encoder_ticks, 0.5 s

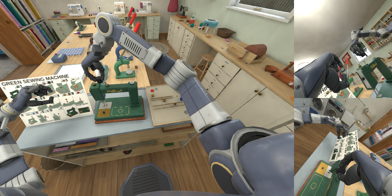R joints -6 93 -60 51 89 -82 -25, 533 145 320, -1 0 -100, 17 99 0, 19, tips 15 28 124, 24 61 125, 6 64 125, -10 43 56, -22 42 51. L joints 62 48 -29 59 125 -93 -76, 515 365 272, 46 -79 -41, -23 34 -91, 12, tips 17 -28 106, 17 -66 108, 6 -43 74, -10 -40 66, -21 -39 59. Torso joints 647. Base. Head -11 50. Camera 110 -13 624, 63 -13 -77, -20 -98 0
1984,3111,1368,2625,3057,1116,1768,19,15,28,124,24,61,125,6,64,125,-10,43,56,-22,42,51,2757,2595,1720,2716,3475,986,1187,12,17,-28,106,17,-66,108,6,-43,74,-10,-40,66,-21,-39,59,647,0,0,2048,1918,2614

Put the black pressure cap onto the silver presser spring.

1823,3140,1367,2340,3035,1163,1635,5,18,45,119,22,52,122,6,57,122,-10,43,56,-21,41,52,2758,2594,1720,2719,3475,987,1189,12,17,-28,106,17,-66,108,6,-44,73,-10,-40,66,-21,-39,59,647,0,0,2048,1918,2614
